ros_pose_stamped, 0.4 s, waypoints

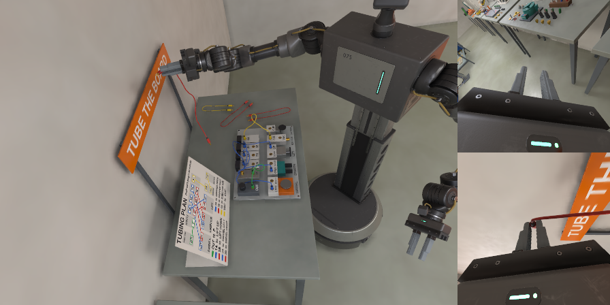R 670 -460 1543, 89 -45 8, -1 -20 -98, 12. L 449 467 1086, 86 24 -45, -8 -81 -59, 28. Base. Camera 978 402 2083, -31 -56 -77, -74 65 -18
right_pose: {position: {x: 0.6702, y: -0.4596, z: 1.5434}, orientation: {x: -0.404, y: 0.543, z: -0.660, w: 0.326}}
right_gripper: {position: 0.0116}
left_pose: {position: {x: 0.4489, y: 0.4669, z: 1.0862}, orientation: {x: -0.830, y: 0.188, z: -0.463, w: 0.248}}
left_gripper: {position: 0.0285}
base: {forward: 0.0000, left: 0.0000, turn_left: 0.000}

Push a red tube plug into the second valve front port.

right_pose: {position: {x: 0.7424, y: -0.5165, z: 1.4406}, orientation: {x: -0.489, y: 0.554, z: -0.647, w: 0.184}}
right_gripper: {position: 0.0000}
left_pose: {position: {x: 0.4489, y: 0.4667, z: 1.0863}, orientation: {x: -0.830, y: 0.188, z: -0.463, w: 0.248}}
base: {forward: -0.0001, left: 0.0000, turn_left: 0.000}
